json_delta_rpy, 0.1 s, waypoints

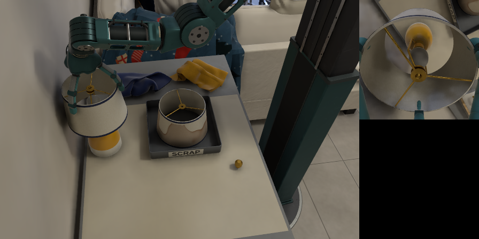R 611 -61 269, 0 0 -100, -37 93 0, 148, tips 0 -88 149, 75 44 150, -77 45 149. Base. Camera 544 673 921, -18 -64 -75, -96 27 0

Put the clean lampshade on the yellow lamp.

{"arm": {"position": {"x": 0.0, "y": 0.1, "z": -9.2}, "rotation": {"roll": -0.2, "pitch": -0.2, "yaw": -0.1}, "grip": 0.98, "thumb": {"thumb_x": 0.0, "thumb_y": 8.4, "thumb_z": 2.9}, "index": {"index_x": -5.7, "index_y": -8.9, "index_z": 3.2}, "middle": {"middle_x": 6.3, "middle_y": -9.2, "middle_z": 4.0}}, "base": {"forward": 0.3, "left": 0.0, "turn_left": 0.0}}
